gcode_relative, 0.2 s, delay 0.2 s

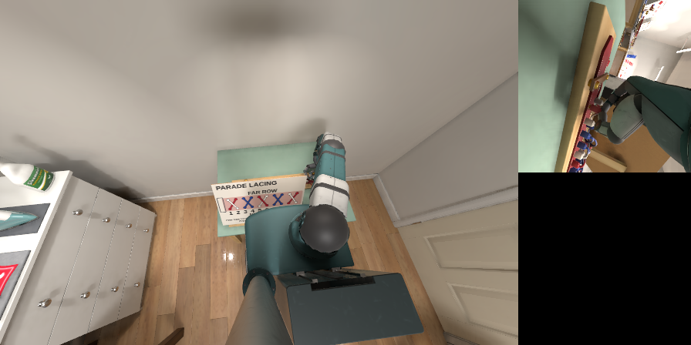R 406 -146 49, -34 82 -47, -92 -38 0, 0, tips 18 35 107, 19 49 108, 6 45 64. Base. Head -6 63. Camera 2 167 965, 45 -4 -89, -10 -100 0

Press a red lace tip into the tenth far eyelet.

G91 G1 X0.9 Y0.9 Z-1.0
M100 (thumb) 0.8 1.3 -0.3
M100 (index) 1.2 -1.4 -0.6
